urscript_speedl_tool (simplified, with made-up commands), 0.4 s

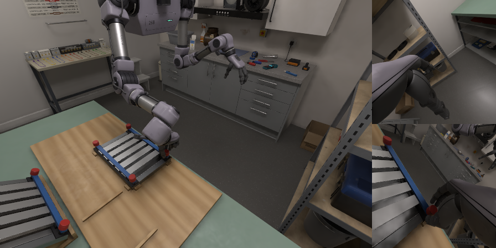R -77 562 557, 1 100 0, 24 0 97, 32, tips 15 23 124, 23 70 125, 5 70 126, -11 40 66, -27 37 59. L 295 421 1024, 0 100 0, -75 0 66, 96, tips 15 12 123, 26 -105 124, 5 -106 125, -16 -106 122, -40 -102 103. Base. Camera 634, 1 60 80, 100 -2 0

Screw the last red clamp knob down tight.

right: speedl(in_tool([0.000, 0.000, 0.000, 0.00, 0.00, 0.20]), a=5)
right: rq_move(195)
right: set_thumb([0.000, 0.013, 0.000])
right: set_index([0.000, -0.012, 0.000])
right: set_middle([0.000, -0.016, 0.000])
right: set_ring([0.000, 0.000, 0.000])
right: set_little([0.000, 0.000, 0.000])
left: speedl(in_tool([0.000, 0.000, 0.000, 0.00, 0.00, 0.00]), a=5)
left: rq_move(0)
left: set_thumb([0.000, 0.000, 0.000])
left: set_index([0.000, 0.000, 0.000])
left: set_middle([0.000, 0.000, 0.000])
left: set_ring([0.000, 0.000, 0.000])
left: set_little([0.000, 0.000, 0.000])
set_base([0.000, 0.000, 0.000])
